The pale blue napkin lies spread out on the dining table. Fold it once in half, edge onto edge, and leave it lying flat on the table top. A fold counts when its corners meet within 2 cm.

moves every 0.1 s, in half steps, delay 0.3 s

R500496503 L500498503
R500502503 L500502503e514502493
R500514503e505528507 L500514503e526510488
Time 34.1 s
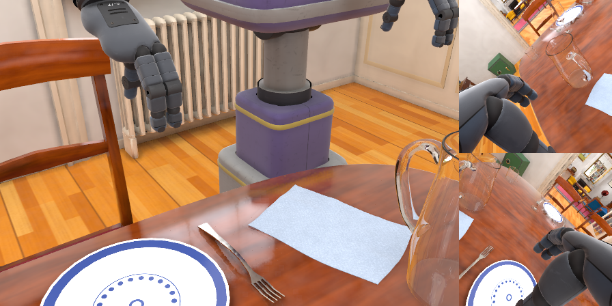C529 R476549373500600500554499416083t517489604i526592607m507592607e413487445 L572544427500600500446500584083t517511604i526408607m507408607e593529509

R500530503e507550511 L503532503e521528491
R500542503e508560509 L502544504e507542498
R500552503e509562508 L500552503e500546503
R500546503e506556505 L499546502e499544502
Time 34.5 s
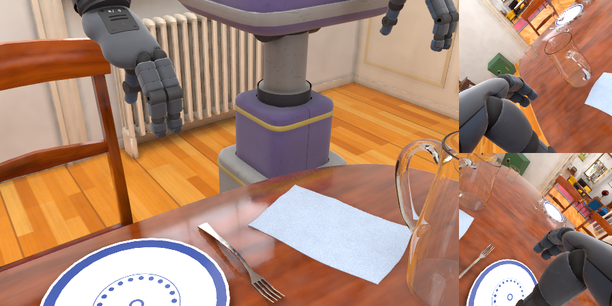C529 R476552373500600500554500416083t517489604i526592607m507592607e414489446 L572547427500600500446500584083t517511604i526408607m507408607e596529507

R502542504e505550504 L500542503e501544498
R503538503e505550504 L500540503e501544498
R502538501e505550504 L502538504e501544498
R500536503e505548504 L500538503e500544497
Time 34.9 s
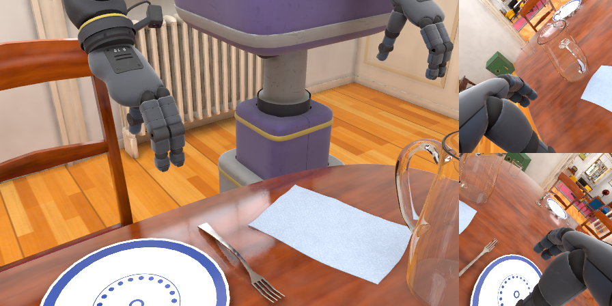C529 R476562373500600500554500416083t517489604i526592607m507592607e415502448 L572558427500600500446500584083t517511604i526408607m507408607e597539508

R500534503e505548507 L500536503e501544496
R500526503e503546505 L500526503e499542492
Re503530505 Le501524493
hold
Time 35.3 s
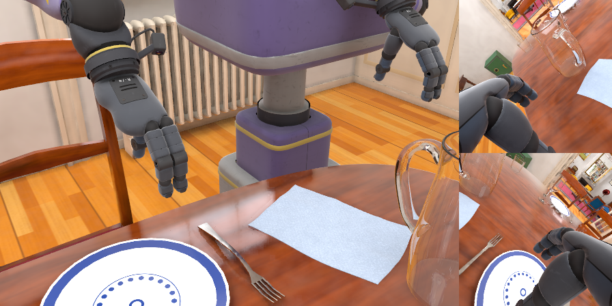C529 R476572373500600500554500416083t517489604i526592607m507592607e417515449 L572568427500600500446500584083t517511604i526408607m507408607e597551507

hold
hold
hold
R526512522502492501500t500504501i500495500m500495500
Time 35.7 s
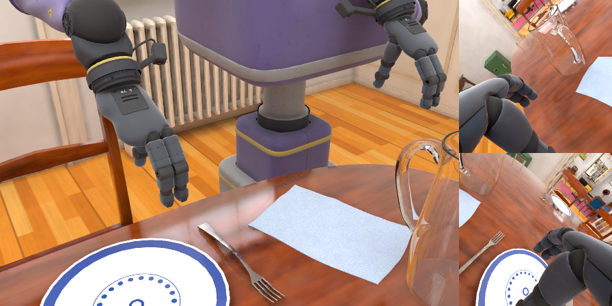C529 R476574373500600500554499416083t517489604i526592607m507592607e417519450 L572569427500600500446500584083t517511604i526408607m507408607e597554506

R552526541505486504500t500511501i500488500m500488500
R562530550505484504500i500488500m500488500
R562530550505484504500t500513500i500488500m500488500
R561532549505484504500t500506500i500498500m500498500
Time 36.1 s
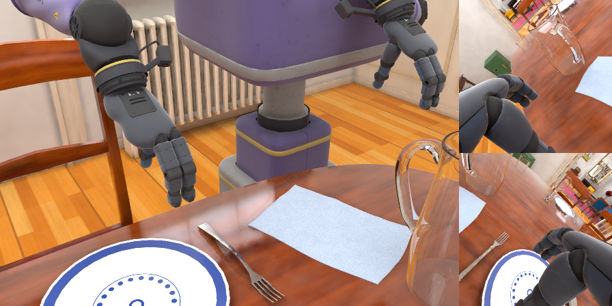C529 R481577377499600501559502419079t517493605i526587607m507587607e418521449 L572569427500600500446500584083t517511604i526408607m507408607e597554506

R561534549503484503500t500511501i500493500m500496500
R560534550503486503500t500505500i500496500m500496500
R560534550503488503500
R559534548503488503500t500504500i500497500
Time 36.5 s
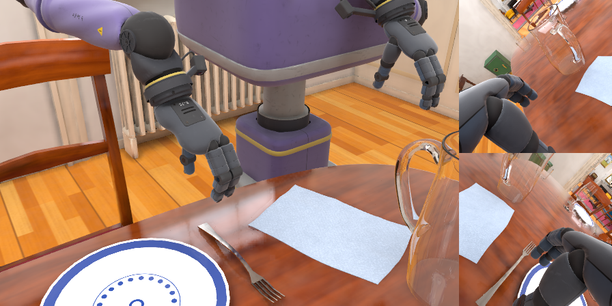C529 R494584387496600504568506427058t517505606i526578607m507578607e423527448 L572569427500600500446500584083t517511604i526408607m507408607e597554506

R559536548503488503500t501518498i500487498m500493499
R558536546503490503500t500506500i500495500m500497500
R557538548503490503500t500496500i500499500m500499500
R558538549503490503500i500504500m500504500
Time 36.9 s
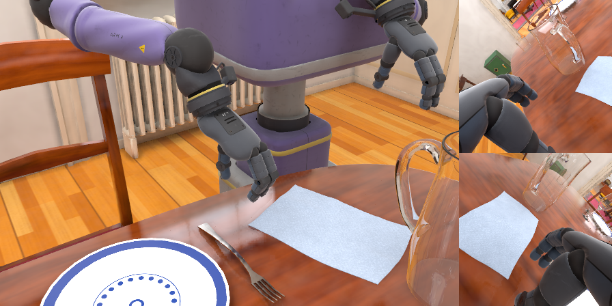C529 R507592397493600506574509433044t517513606i526572607m507572607e430536450 L572569427500600500446500584083t517511604i526408607m507408607e597554506

R553536545502492501500i500503500m500503500
R534534528t500496500
R511532512
R502526501500500500500
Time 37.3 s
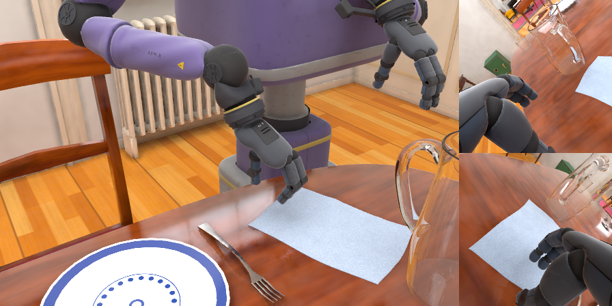C529 R518600405491599507578512438045t517511606i526571606m507571606e437542452 L572569427500600500446500584083t517511604i526408607m507408607e597554506

R502520501
R500512503
R500506503
R497506503
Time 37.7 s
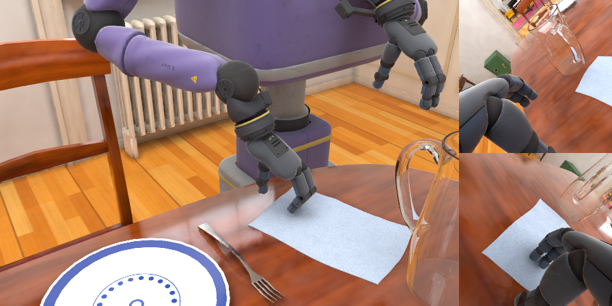C529 R520607408491599507578512439048t517508606i526572606m507572606e442546454 L572569427500600500446500584083t517511604i526408607m507408607e597554506

hold
R496506505i500502501m500502501
hold
R498506506i500503501m500503501
R497504516503504503500
R495502527503510503500
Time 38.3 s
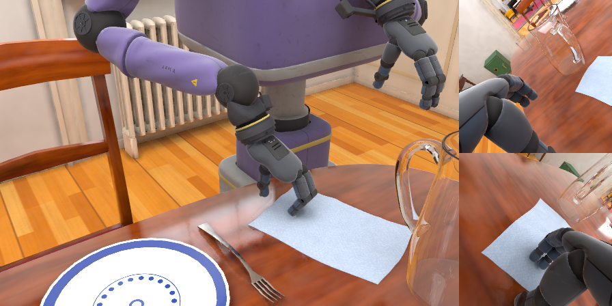C529 R521608407492599506578510439047t517508606i526571606m507571606e442546454 L572569427500600500446500584083t517511604i526408607m507408607e597554506

R495504540502516504500i500503501m500503501
R496504551500522503500
R494504560502526501500
R493504564503528503500i500499500m500499500
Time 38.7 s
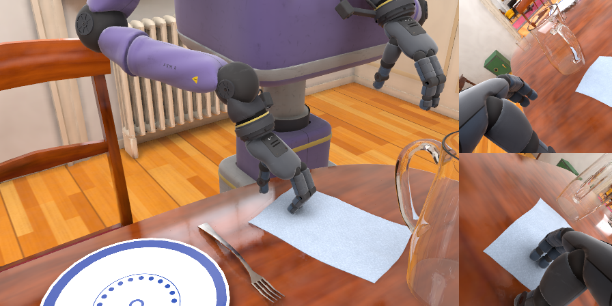C529 R521607411492599507574511434050t517508606i526574607m507574607e443547460 L572569427500600500446500584083t517511604i526408607m507408607e597554506

R494504566503528503500i500498500m500498500
R494504566502528501500
R494508563491526495500i500498500m500498500e518480594
R492512556479524490500i500497500m500497500e506470586
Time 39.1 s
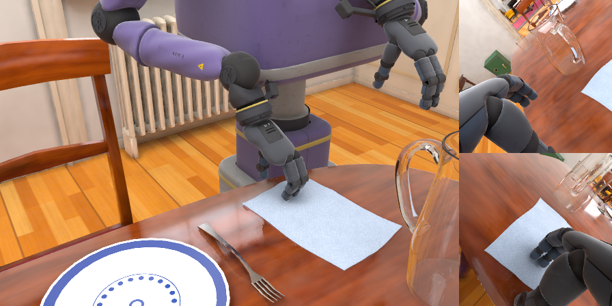C529 R520607423494599508560510420051t517508606i526574607m507574607e446547478 L572569427500600500446500584083t517511604i526408607m507408607e597554506

R493512549472520487500e500466574
R493512539470514485500e507466566
R496506526470508485500e516472558
R497502513470502485500i500498499m500498499e523476551
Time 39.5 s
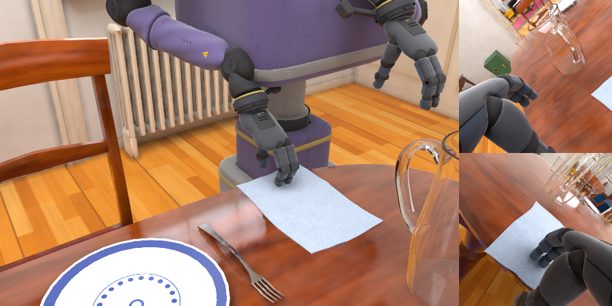C529 R519609433502600495545495411049t517508606i526573607m507573607e448541496 L572569427500600500446500584083t517511604i526408607m507408607e597554506

R499500504473500488500i500500499m500500499e529484543
R498502506481500492500i500501500m500501500e528488535
R499504504485500493500e520494520
R499508504482500493500
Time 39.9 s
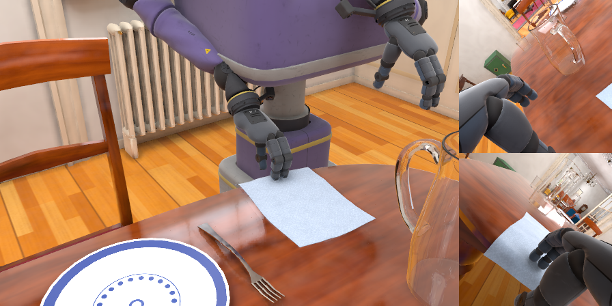C529 R519610436512596474540471413047t517508606i526571606m507571606e453536507 L572569427500600500446500584083t517511604i526408607m507408607e597554506

R500510503477500491500
R502508501470500485500
R500506497469500484500e456530419
R500508497469500484500
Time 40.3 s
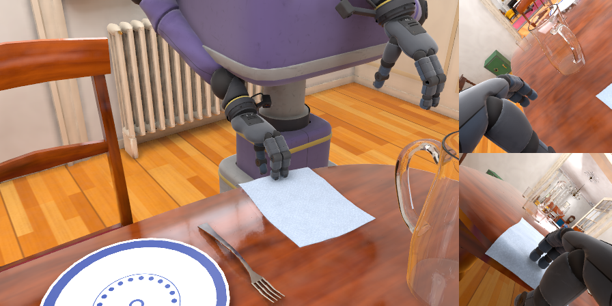C529 R519611436516592463539460417049t517508606i526572607m507572607e455536509 L572569427500600500446500584083t517511604i526408607m507408607e597554506

R501508496468500486500
R503508497468500486500
R502508494469500487500
R505506491473500488500
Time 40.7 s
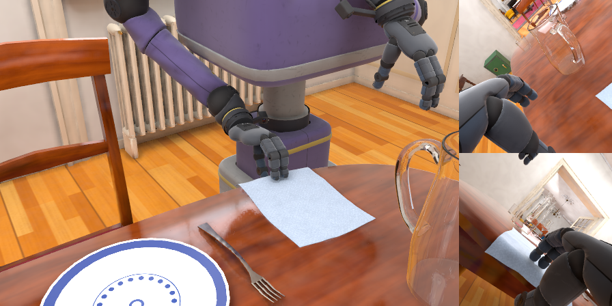C529 R520613435527576441532435431049t517508606i526572607m507572607e448543491 L572569427500600500446500584083t517511604i526408607m507408607e597554506

R509504486
R507494485497500497500
R504478493
R497464503
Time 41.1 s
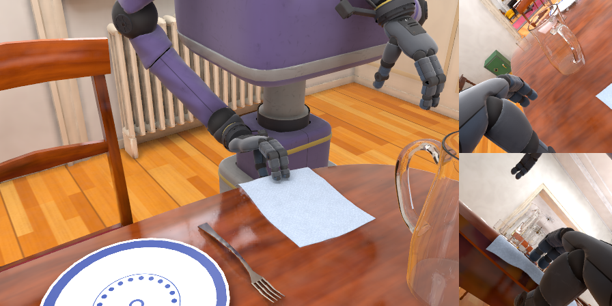C529 R521614432533562429526421444049t517508606i526572607m507572607e453549485 L572569427500600500446500584083t517511604i526408607m507408607e597554506

R498460506
R499462504
R502466501
R500472500
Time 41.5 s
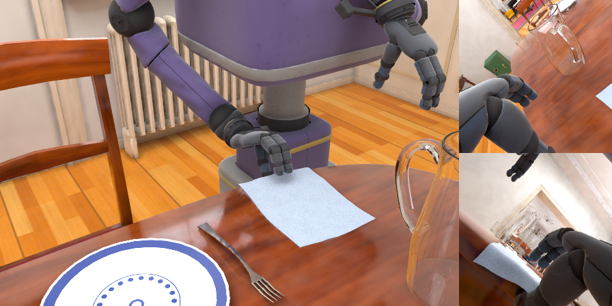C529 R521608432533562429526422444049t517508606i526572607m507572607e449546486 L572569427500600500446500584083t517511604i526408607m507408607e597554506

hold
hold
hold
hold
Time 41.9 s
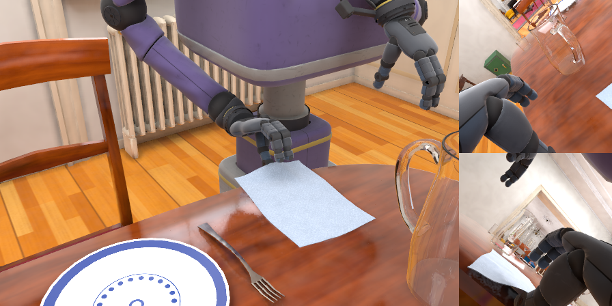C529 R521603431533562429526422443049t517508606i526572607m507572607e446544488 L572569427500600500446500584083t517511604i526408607m507408607e597554506

hold
R500496503
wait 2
R499500504500498500500t500503500i500496500m500496500
R498500506t500505500i500495500m500495500
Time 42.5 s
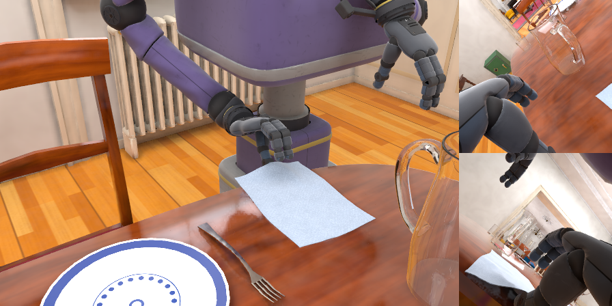C529 R521603432533562429526422444049t517508606i526572607m507572607e446544488 L572569427500600500446500584083t517511604i526408607m507408607e597554506

R496502505i500495500m500495500
R496502505t500504500i500495500m500495500
R496502505500498500500t500504500i500495500m500495500
R496502505t500504500i500495500m500495500
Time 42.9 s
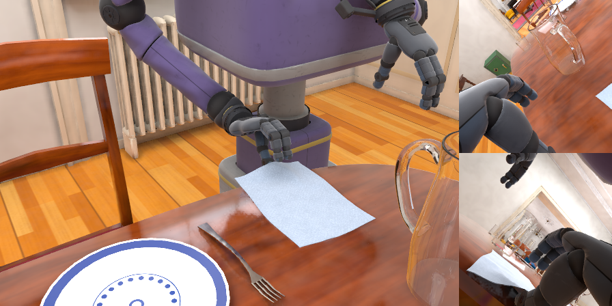C529 R521604432533562429527422444041t517511606i526568607m507568607e446544487 L572569427500600500446500584083t517511604i526408607m507408607e597554506

R498504506t500504500i500494500m500494500
R499504504500498500500t500504500i500494500m500494500
R499504504t500504500i500494500m500494500
R498504506t500504500i500494500m500494500
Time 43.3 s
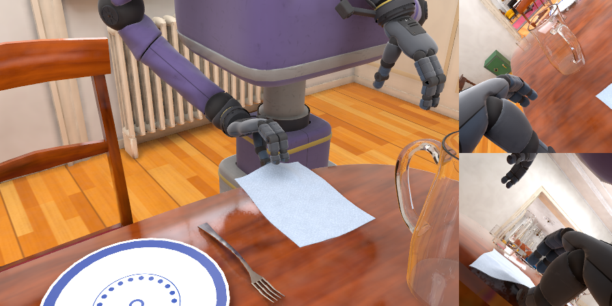C529 R520604433534562430527422444033t517515606i526563607m507563607e445544487 L572569427500600500446500584083t517511604i526408607m507408607e597554506

R498504506500498500500t500505500i500494500m500494500
R498504506t500505500i500494500m500494500
R498502506t500505500i500494500m500494500
R498502506t500505500i500494500m500494500
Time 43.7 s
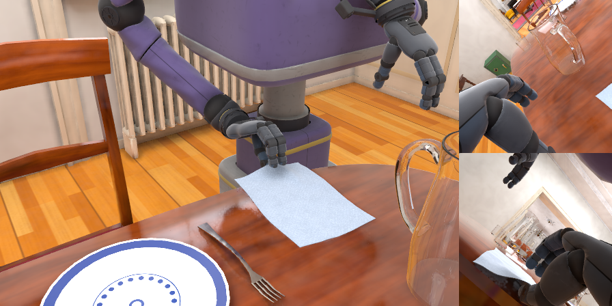C529 R520606434535562430528422444019t517520606i526555607m507555607e446544486 L572569427500600500446500584083t517511604i526408607m507408607e597554506

R498504506t499506500i500494500m500494500
R498504506t499506500i500494500m500494500
Rt500506500i500494500m500494500
R500498503t500506500i500494500m500494500
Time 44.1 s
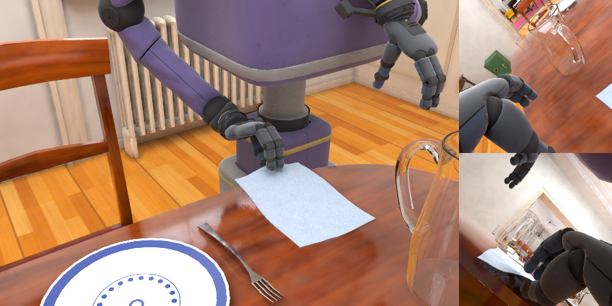C529 R519607434535562430528422444008t517525606i526549607m507549607e446544486 L572569427500600500446500584083t517511604i526408607m507408607e597554506

R502494501t500506500
R501492498t500507499
R501490496503500503500t500509499
R504486493506500505500t500507498i500495498m500496498
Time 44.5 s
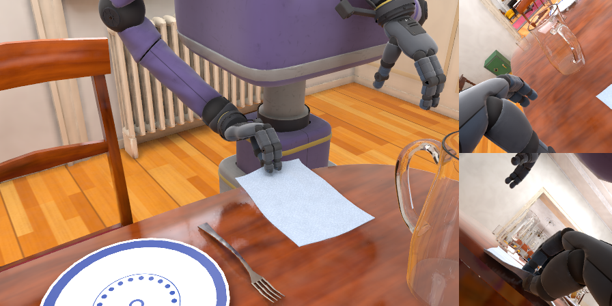C529 R519607435535562430528422444000t517530606i526542607m507542607e446544486 L572569427500600500446500584083t517511604i526408607m507408607e597554506

R506478490510500506500t500508498i500495497e489486519
R509474486513500506500
R506482492510500503500
R503492497
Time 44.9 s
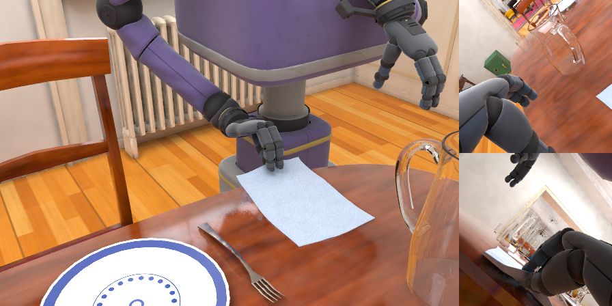C529 R520605433533567433530425441000t517531607i526543608m507543608e444543488 L572569427500600500446500584083t517511604i526408607m507408607e597554506

hold
hold
hold
hold
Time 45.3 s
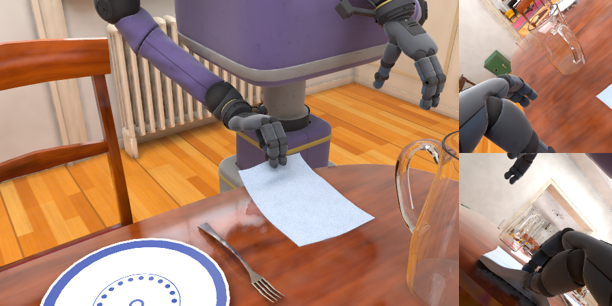C529 R521603431532570436532429437000t516532607i526543608m507543608e443541490 L572569427500600500446500584083t517511604i526408607m507408607e597554506

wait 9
R510484482510500506500
R521472460518500510500
R527470449516500509500
R528480448512500505500e528512508
R530490446507500504500e524522481
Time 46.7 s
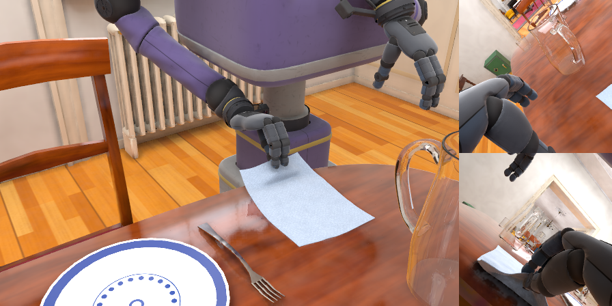C529 R523600427529575441534434433000t516532607i526543608m507543608e444541492 L572569427500600500446500584083t517511604i526408607m507408607e597554506

R528496445507500504500e518526463
R527502447507500504500e524528465
R527506447507500504500e527528462
R528510445510500506500e529528454
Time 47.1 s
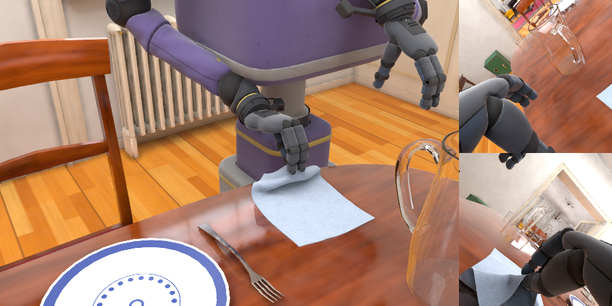C529 R529598416527581447536441428000t516532607i526543608m507543608e449545489 L572569427500600500446500584083t517511604i526408607m507408607e597554506

R528512445515500507500e525526443
R523512454518500510500
R518510466524500512500
R512508473530500515500
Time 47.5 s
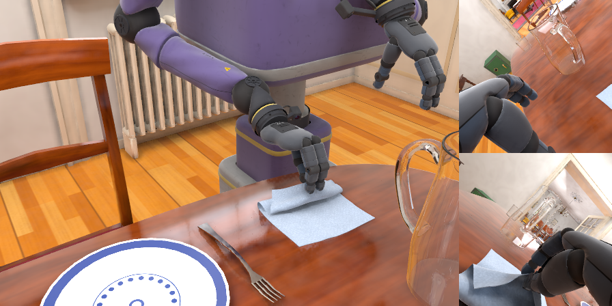C529 R534600405524585452538447424000t516532607i526543608m507543608e454549483 L572569427500600500446500584083t517511604i526408607m507408607e597554506

R511506478534500516500
R510504482535500517500
R509504486537500518500
R506504490534500518500
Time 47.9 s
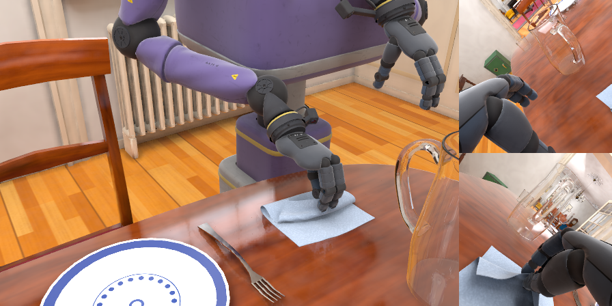C529 R538603398515594469542465416000t516532607i526543608m507543608e456553468 L572569427500600500446500584083t517511604i526408607m507408607e597554506

R506504492534500518500
R506502492534500516500
R505500491534500516500
R505502491533500517500
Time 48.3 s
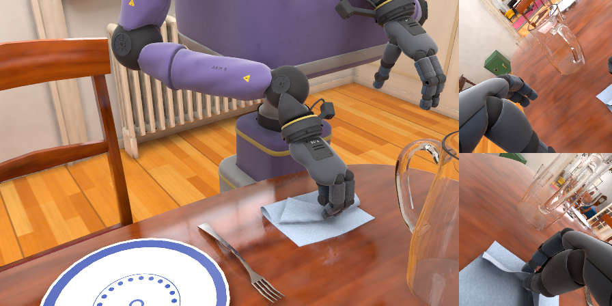C529 R539605395500600498545498411000t516532607i526543608m507543608e460554450 L572569427500600500446500584083t517511604i526408607m507408607e597554506

R505502494533500517500
R505502494534500516500
R505502494534500516500
R504502495533500517500
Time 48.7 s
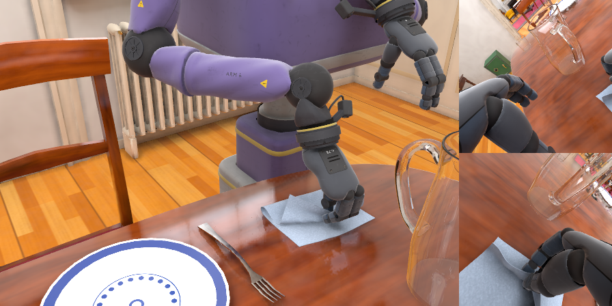C529 R540606394488597522544525414000t516532607i526543608m507543608e468553440 L572569427500600500446500584083t517511604i526408607m507408607e597554506

R502502494533502517500
R504502495533502517500
R504500495531500516500
R503498497519500508500
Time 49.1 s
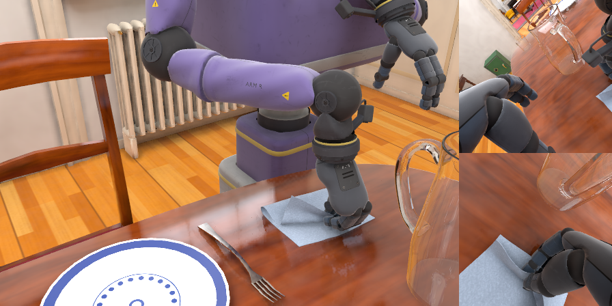C529 R540607393477586545539551423000t516532607i526543608m507543608e478552432 L572569427500600500446500584083t517511604i526408607m507408607e597554506

R500498500506500502500
hold
hold
hold
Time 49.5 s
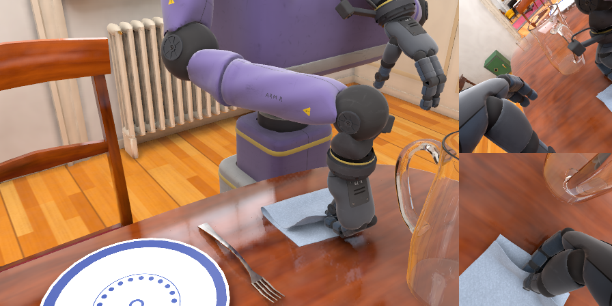C529 R541607392471576558534565432000t516531607i526543608m507543608e484550427 L572569427500600500446500584083t517511604i526408607m507408607e597554506

R500494503493500496500
R500492503484500491500t501503498i500500498m500501499
R499492502479500490500t501496499i500509499m500512501
R500494497479500490500t501490499i500515499m500514499
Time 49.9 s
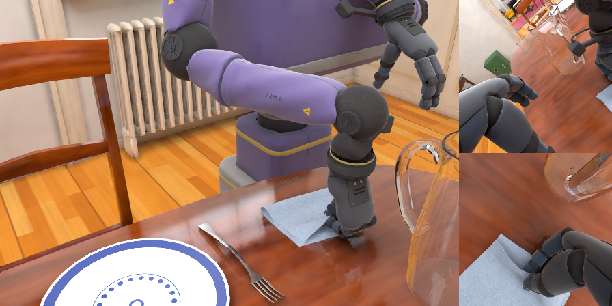C529 R541607392472578556535563431000t516531607i526543608m507543608e484550428 L572569427500600500446500584083t517511604i526408607m507408607e597554506

R502496494479500490500t500489499i500515499
R508494491479500490500t500492500i500509499m500509499
R508490488476500488500e479500506
R506486487475500487500
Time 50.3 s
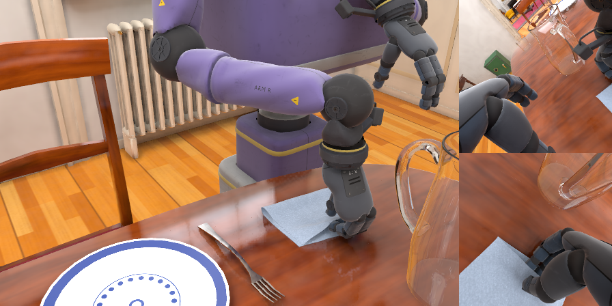C529 R541606391478587544539549422015t517525606i526555607m507555607e478552431 L572569427500600500446500584083t517511604i526408607m507408607e597554506

R504476493475500487500
R503466500478500489500
R500474503485500493500
hold
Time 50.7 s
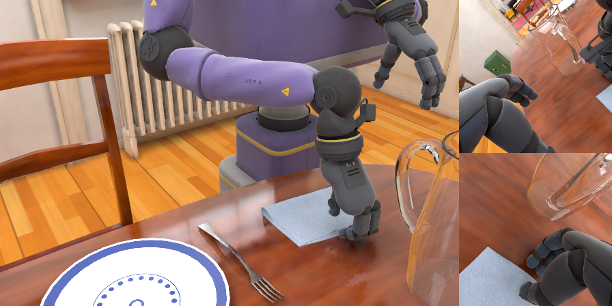C529 R543604388485594529543533416023t517521606i526559606m507559606e474552433 L572569427500600500446500584083t517511604i526408607m507408607e597554506

hold
hold
R490466521488500495500t500489500i500511500m500511500
R481434541479500490500t500477500i500523500m500521501
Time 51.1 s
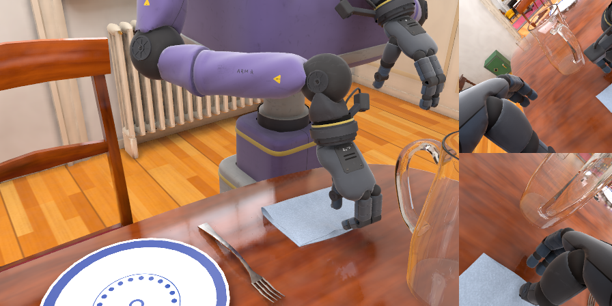C529 R543601388490597521544524413023t517521606i526559606m507559606e470552435 L572569427500600500446500584083t517511604i526408607m507408607e597554506

R473424553478500489500t500472499i500531500m500528501
R473430556481500492500t500477498m500523499
R472436558485500493500t500486498m500514499
R471440562488500495500
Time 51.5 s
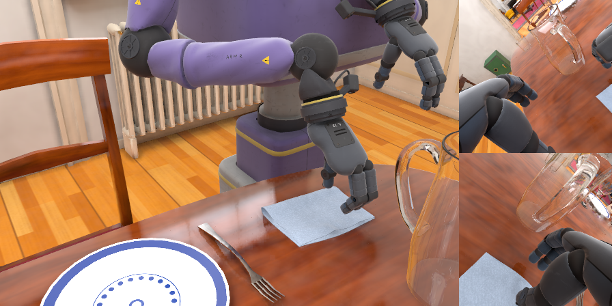C529 R540590394495599510545511411060t517503606i526578608m507578608e462552441 L572569427500600500446500584083t517511604i526408607m507408607e597554506

R467444567493500496500
R469452565496500499500
R479470543
R494488516500500500500
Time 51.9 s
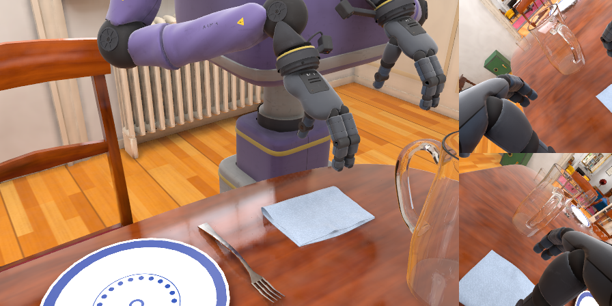C529 R533578407500600501545501411083t517489604i526592607m507592607e452550450 L572569427500600500446500584083t517511604i526408607m507408607e597554506

hold
hold
hold
hold
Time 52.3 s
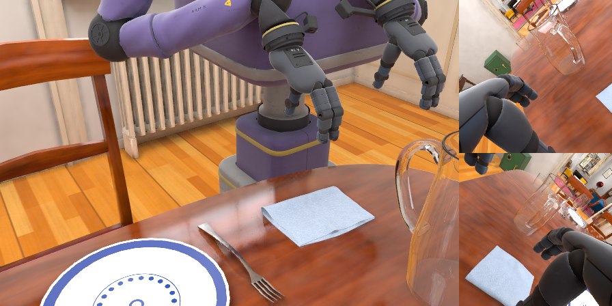C529 R531574412500600500545500411083t517489604i526592607m507592607e449549453 L572569427500600500446500584083t517511604i526408607m507408607e597554506

R500498503
hold
hold
hold
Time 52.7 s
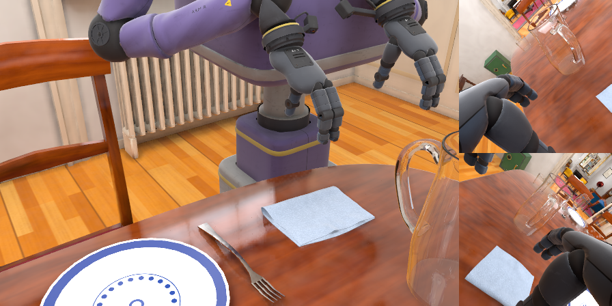C529 R531574412500600500545500411083t517489604i526592607m507592607e449549453 L572569427500600500446500584083t517511604i526408607m507408607e597554506

hold
hold
hold
hold
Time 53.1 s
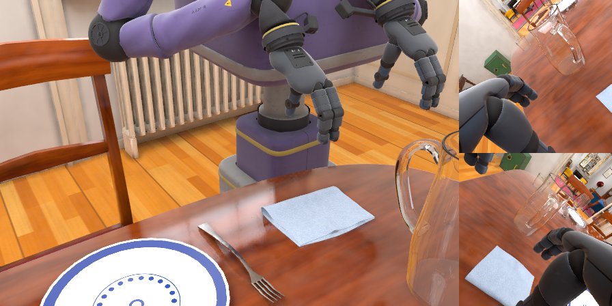C529 R531574412500600500545500411083t517489604i526592607m507592607e449549453 L572569427500600500446500584083t517511604i526408607m507408607e597554506

done
